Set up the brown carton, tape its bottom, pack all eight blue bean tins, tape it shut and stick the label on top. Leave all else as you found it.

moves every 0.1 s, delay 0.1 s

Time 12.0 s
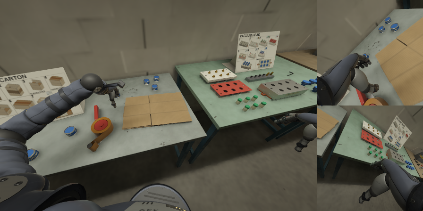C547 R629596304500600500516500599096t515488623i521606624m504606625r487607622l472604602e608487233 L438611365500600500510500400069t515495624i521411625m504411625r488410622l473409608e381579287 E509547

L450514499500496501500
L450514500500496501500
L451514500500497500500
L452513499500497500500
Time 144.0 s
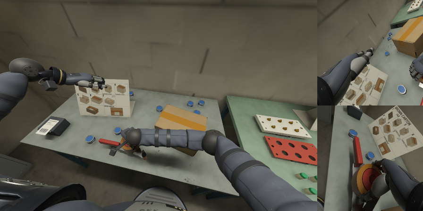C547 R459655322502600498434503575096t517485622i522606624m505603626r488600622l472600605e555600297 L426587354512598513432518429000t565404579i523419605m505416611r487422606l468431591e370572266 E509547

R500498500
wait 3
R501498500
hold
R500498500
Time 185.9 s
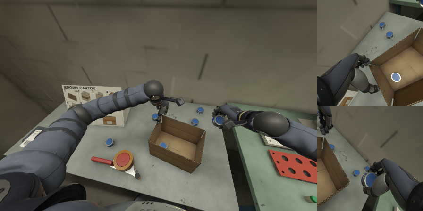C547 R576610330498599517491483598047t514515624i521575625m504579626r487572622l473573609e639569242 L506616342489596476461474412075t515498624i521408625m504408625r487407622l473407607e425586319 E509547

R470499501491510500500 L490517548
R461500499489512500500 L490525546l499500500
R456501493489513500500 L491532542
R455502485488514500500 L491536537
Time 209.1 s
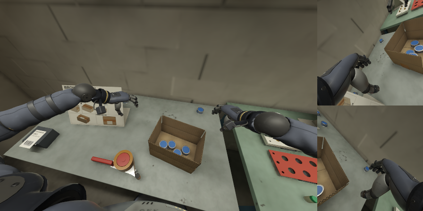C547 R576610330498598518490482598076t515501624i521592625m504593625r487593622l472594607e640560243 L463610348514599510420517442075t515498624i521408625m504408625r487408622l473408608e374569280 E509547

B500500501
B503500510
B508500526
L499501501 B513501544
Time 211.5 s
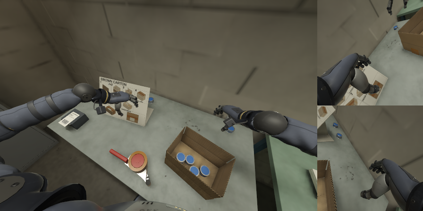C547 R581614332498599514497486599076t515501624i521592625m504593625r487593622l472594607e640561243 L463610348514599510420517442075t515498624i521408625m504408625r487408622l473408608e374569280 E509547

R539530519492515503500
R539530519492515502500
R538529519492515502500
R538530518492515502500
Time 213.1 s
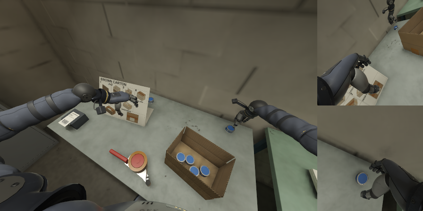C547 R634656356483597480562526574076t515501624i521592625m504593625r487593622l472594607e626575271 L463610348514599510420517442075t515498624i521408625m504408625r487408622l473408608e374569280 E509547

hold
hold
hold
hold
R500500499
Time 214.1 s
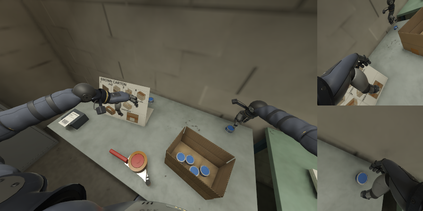C547 R635656356483597481563526574076t515501624i521592625m504593625r487593622l472594607e626575271 L463610348514599510420517442075t515498624i521408625m504408625r487408622l473408608e374569280 E509547

R498521501
R499523501
R499523501
R500520501
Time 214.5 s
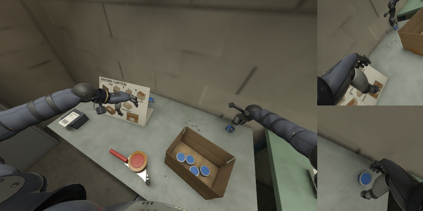C547 R634665356483597480563526574076t515501624i521592625m504593625r487593622l472594607e623580273 L463610348514599510420517442075t515498624i521408625m504408625r487408622l473408608e374569280 E509547

R500519500
R500518500t500505500i500496500m500496500r500496500l500496501
R500512499t500513500i500488500m500488500r500488500l500489502
R500505500m500488500r500488500l500488501
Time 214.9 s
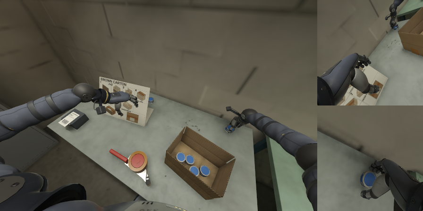C547 R634673357483597481563526574071t515504624i521590625m504590625r487590622l472590609e619584276 L463610348514599510420517442075t515498624i521408625m504408625r487408622l473408608e374569280 E509547

R500502499t500511500i500488500m500488500r500488500l500492499
Rt500499500i499500500m501500500r500495500l500497498
R500500500t500511499i500495499m500498499r500497500l500499499
Rt502528494i500488498m500495498r500499500
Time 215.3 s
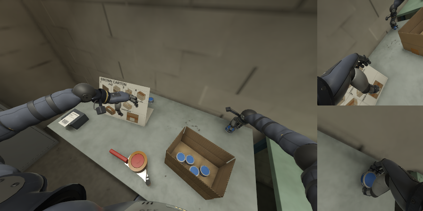C547 R634674357483597481562526574054t515512625i521580625m504581626r487578622l473579609e619585276 L463610348514599510420517442075t515498624i521408625m504408625r487408622l473408608e374569280 E509547

Rt503542487i500479496m500489497
Rt504539488i499478496m501489498
R500498500t504539487i499474495m501484497r500496500l500496500e501496501
R500491500i499474494e505491499
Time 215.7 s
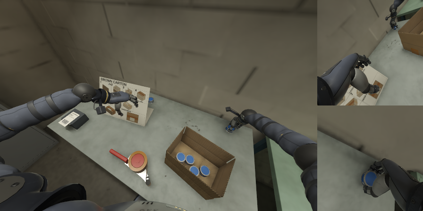C547 R634674357483597481563526574048t515518624i521580625m504581625r487577622l473579609e619585276 L463610348514599510420517442075t515498624i521408625m504408625r487408622l473408608e374569280 E509547

R500482500t504537488
R498471498500499500500t504535489i499475495
R493463496501497499500t503533490i498477495m500485496
R484462492503494499500t503531492i498479496m500486497
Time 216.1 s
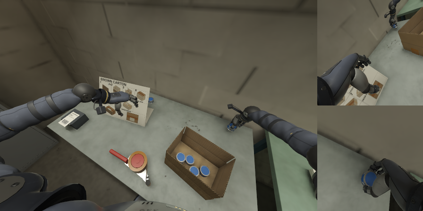C547 R633664356484597481562525574048t515518624i522580625m504581626r487573622l473575609e623580274 L463610348514599510420517442075t515498624i521408625m504408625r487408622l473408608e374569280 E509547

R475465488505490499500t503528492i499480496m500487497
R469468485507488499500t503527493
R465468483507486498500t502526494i499481497m501488498
R463469482507486498500
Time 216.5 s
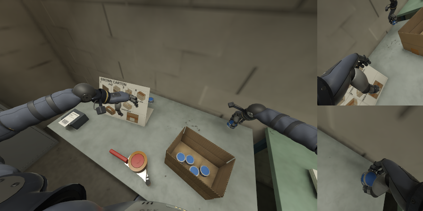C547 R622650351489599487551517585048t516517624i522580625m504580625r487573622l473575609e631573263 L463610348514599510420517442075t515498624i521408625m504408625r487408622l473408608e374569280 E509547

R463469482507486498500e511486479
R463470482507485498500e510486479
R463469483507485499500
R464470482507486499500
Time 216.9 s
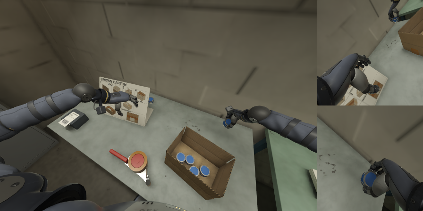C547 R607637344495600496531505595048t515517624i521579625m504580626r487573622l473575609e637567253 L463610348514599510420517442075t515498624i521408625m504408625r487408622l473408608e374569280 E509547

R464469482507486498500t502528493
R464469482507486498500
R464470483507486498500
R464470483507485498500
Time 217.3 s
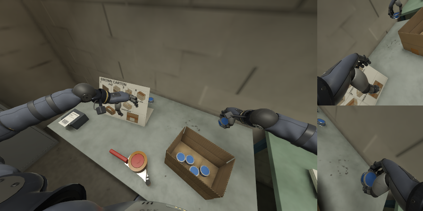C547 R591623336498600507511493599048t515517624i521579625m504580626r487573622l473575609e639563246 L463610348514599510420517442075t515498624i521408625m504408625r487408622l473408608e374569280 E509547

R465471483507486498500
R472476486506489499500
R480483490504492499500
R490491495502496500500
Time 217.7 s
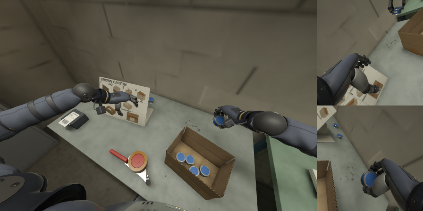C547 R578612330499599516492484598048t515517624i521579625m504580626r487573622l473575609e640561243 L463610348514599510420517442075t515498624i521408625m504408625r487408622l473408608e374569280 E509547

R496497498
hold
hold
R500500500
B500500493
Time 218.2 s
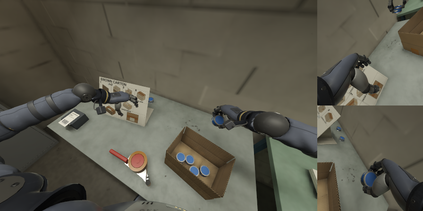C547 R576610329498598517490483598048t515517624i521579625m504580626r487573622l473575609e640561243 L463610348514599510420517442075t515498624i521408625m504408625r487408622l473408608e374569280 E509547

B500500482
B500500468
R502500499 L502500500 B500500457
B500500446
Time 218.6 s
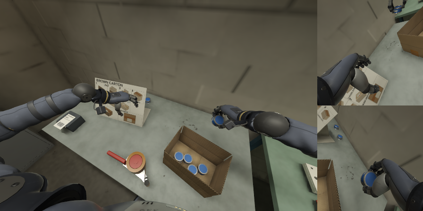C547 R576610329498598517490483598048t515517624i521579625m504580626r487573622l473575609e640561243 L463610348514599510420517442075t515498624i521408625m504408625r487408622l473408608e374569280 E509547

R502500499 L502499500 B500500437
B500500431
B500500426
B500500423
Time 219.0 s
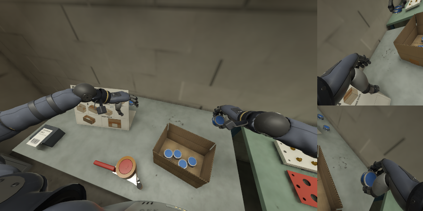C547 R577610329498598517490483598048t515517624i521579625m504580626r487573622l473575609e640561242 L463610348514599510420517442075t515498624i521408625m504408625r487408622l473408608e374569280 E509547

B500500422
B500500425
B499500429
B499500436
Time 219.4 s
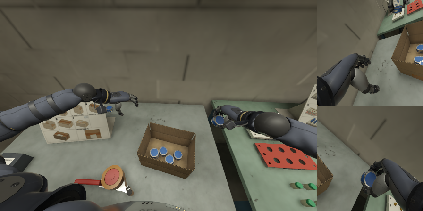C547 R577611329498598517490483598048t515517624i521579625m504580626r487573622l473575609e640561242 L463610348514599510420517442075t515498624i521408625m504408625r487408622l473408608e374569280 E509547

B500500444
B500500454
B500500465
B500500477
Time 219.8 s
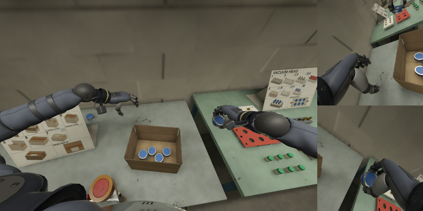C547 R577610329498598517490483598048t515517624i521579625m504580626r487573622l473575609e640561243 L463610348514599510420517442075t515498624i521408625m504408625r487408622l473408608e374569281 E509547

R498499500t501528493m501488497 L498500499 B500500490
hold
hold
L499500500
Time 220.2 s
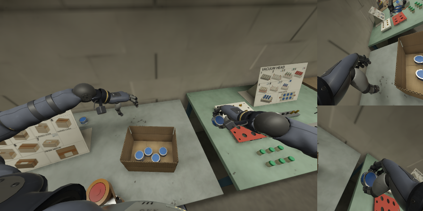C547 R576610329498598517490483598048t515517624i521579625m504580626r487573622l473575609e640561243 L463610348514599510420517442075t515498624i521408625m504408625r487408622l473408608e374569280 E509547

hold
R500500500
hold
hold
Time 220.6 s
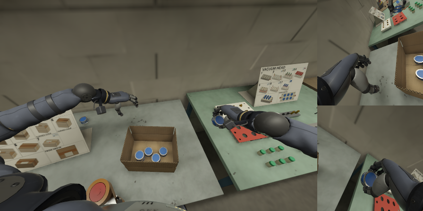C547 R576610329498598517490483598048t515517624i521579625m504580626r487573622l473575609e640561243 L463610348514599510420517442075t515498624i521408625m504408625r487408622l473408608e374569280 E509547

R489499501498500500500
R477498502496501500500
R465497503494502499500
R455497503493502499500
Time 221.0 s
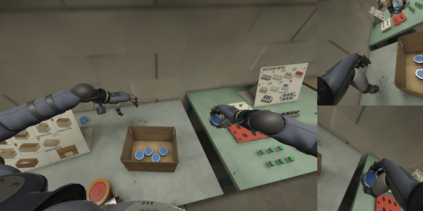C547 R571610330498599514491486599048t515517624i521579625m504580626r487573622l473575609e638562249 L463610348514599510420517442075t515498624i521408625m504408625r487408622l473408608e374569280 E509547

R450499499493502499500
R451501493493502499500e473504552
R452501488493502499500
R453501485493501500500
